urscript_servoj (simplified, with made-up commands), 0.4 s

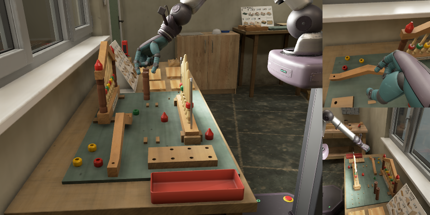R joints 33 36 29 105 34 7 -10, 611 4 282, 11 55 -83, 91 -40 -14, 26, tips 15 18 124, 15 75 126, 6 43 74, -10 41 66, -21 39 60. Torso joints 731. Base. Camera 583 988 510, -2 -94 -35, -100 3 -3
servoj([0.5793, 0.6274, 0.5126, 1.8364, 0.6014, 0.1154, -0.1826])
rq_move(186)
set_thumb([0.015, 0.018, 0.124])
set_index([0.015, 0.075, 0.126])
set_middle([0.006, 0.043, 0.074])
set_ring([-0.010, 0.041, 0.066])
set_little([-0.021, 0.039, 0.060])
set_torso([0.731])
set_base([0.000, 0.000, 0.0000])

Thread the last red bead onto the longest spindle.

servoj([0.3399, 0.9136, 0.3579, 1.3962, 0.4810, 0.4072, -0.2772])
rq_move(182)
set_index([0.015, 0.076, 0.126])
set_torso([0.730])
set_base([0.000, 0.000, 0.0001])
